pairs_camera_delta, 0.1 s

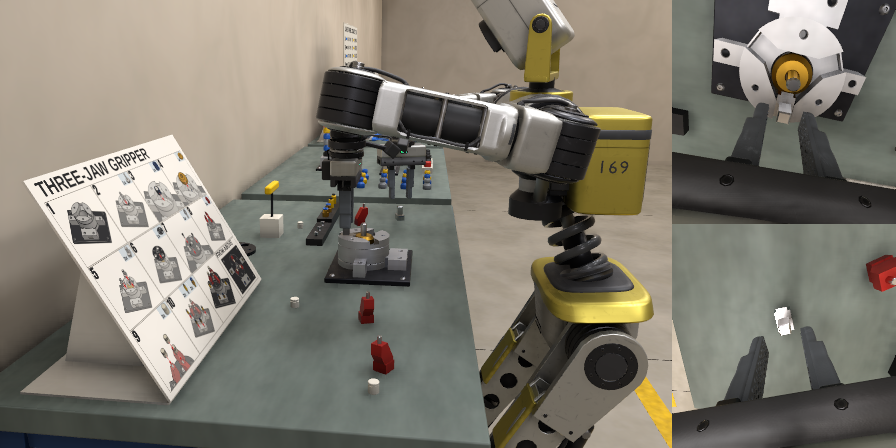R 159 -76 1553, 0 97 26, -99 5 -16, 32. L 20 -9 1195, 0 96 27, -14 26 -95, 30. Base. Camera 1257, 0 -97 -26

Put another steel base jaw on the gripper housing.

R: position x=+0 y=+0 z=+0 | L: position x=+2 y=-29 z=-21 rotation rx=+0.0 ry=-0.5 rz=-0.1
